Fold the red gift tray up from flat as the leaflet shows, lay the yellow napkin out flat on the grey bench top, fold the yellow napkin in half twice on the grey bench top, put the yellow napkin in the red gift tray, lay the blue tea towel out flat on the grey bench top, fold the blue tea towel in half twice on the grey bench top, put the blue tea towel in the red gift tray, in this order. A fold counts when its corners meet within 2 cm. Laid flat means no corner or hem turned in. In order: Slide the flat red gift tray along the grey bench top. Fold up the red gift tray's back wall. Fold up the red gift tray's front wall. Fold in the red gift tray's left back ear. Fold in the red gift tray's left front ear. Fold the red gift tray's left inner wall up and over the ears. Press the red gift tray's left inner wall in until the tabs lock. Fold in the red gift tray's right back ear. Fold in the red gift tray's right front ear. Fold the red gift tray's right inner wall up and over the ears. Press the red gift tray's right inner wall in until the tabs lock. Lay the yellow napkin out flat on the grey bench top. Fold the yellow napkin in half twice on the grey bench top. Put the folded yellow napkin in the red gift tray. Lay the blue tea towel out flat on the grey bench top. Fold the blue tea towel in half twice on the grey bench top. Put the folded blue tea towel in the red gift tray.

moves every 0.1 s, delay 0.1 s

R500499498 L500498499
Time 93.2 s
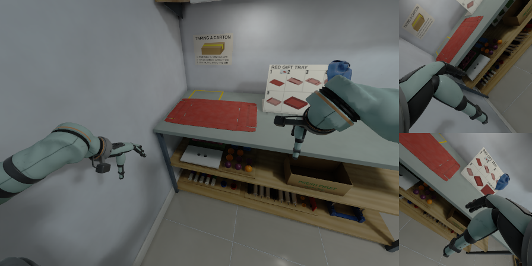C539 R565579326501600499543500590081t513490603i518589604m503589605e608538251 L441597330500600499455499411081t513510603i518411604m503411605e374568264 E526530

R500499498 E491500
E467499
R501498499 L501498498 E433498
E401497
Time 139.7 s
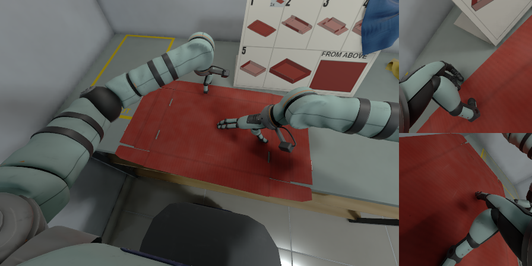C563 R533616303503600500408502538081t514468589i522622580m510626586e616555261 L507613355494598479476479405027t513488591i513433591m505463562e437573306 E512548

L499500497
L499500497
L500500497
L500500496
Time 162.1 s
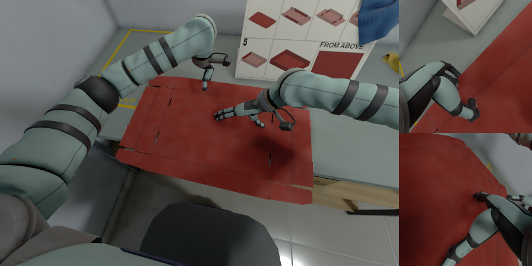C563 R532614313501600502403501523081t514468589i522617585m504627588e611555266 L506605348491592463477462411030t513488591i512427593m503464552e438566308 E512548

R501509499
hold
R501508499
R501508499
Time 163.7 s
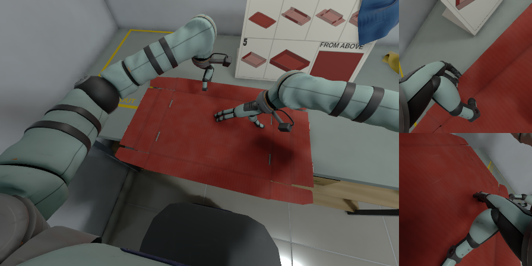C563 R532615313502600502403501523081t513468589i522617585m503627588e611556266 L506605347490592463477461411030t513488591i512427593m503464552e438567308 E512548

R501509499 L499494494504500499500
Rm501498502 L499494494504501499500
R501509499m502496504 L499495495503501499500
Rm502494505 L499495496503500499500
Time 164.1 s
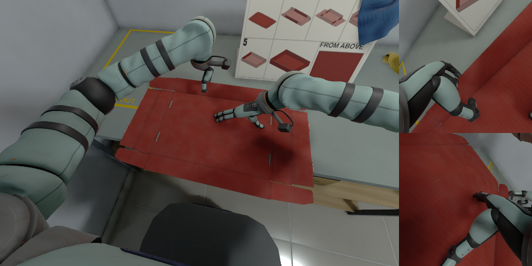C563 R532616313502600502403501523081t514468589i522617585m504628587e611556266 L505605346491594466476465409031t513488591i512426593m503464552e436567308 E512548

Rm501492507 L499494495503500499500
R501509498m499489509 L499494495503500499500
Ri498499501m496485512 L500494495503500500500
Ri497498503m494485513 L500495495503500500500
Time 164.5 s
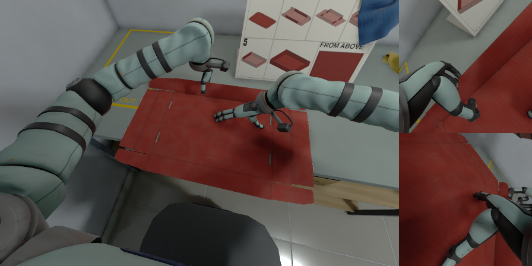C563 R532616313502600502403502524081t514468588i522617585m505627586e611556266 L505603344492595470476469408031t513488591i512426593m503464552e433567307 E512548

L500495494503500499500
L500496494504501499500
L500496494
R502510499 L500496494503500499500
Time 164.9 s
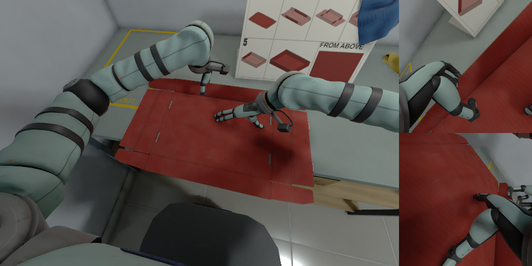C563 R532616313502600502403501523081t513468588i521617586m504626588e611556266 L505603343493596474476473407031t513488591i512425593m503464552e432567307 E512548

L499497494503500499500
L499497494503500499500
L499497494503500500500
L499498494503501500500
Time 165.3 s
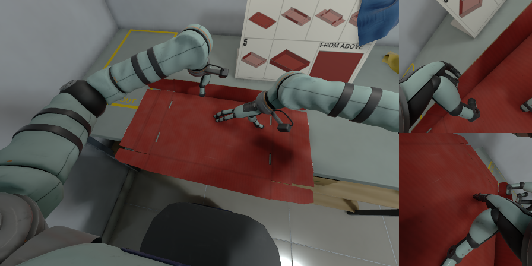C563 R532616313502600502403501523081t513468588i520617586m504627588e611557266 L504602341494597478476477406031t513488591i512425593m503464552e430568306 E512548

L500498494503501499500
L500499494503500499500
L500499493
L500499493502500500500
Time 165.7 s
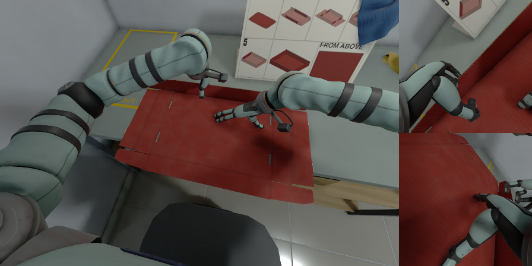C563 R532616313502600502403501523081t513468588i520617586m503627588e611557266 L504602339495598481476481405031t513488591i512425593m503464552e428569306 E512548

hold
hold
hold
L500500495
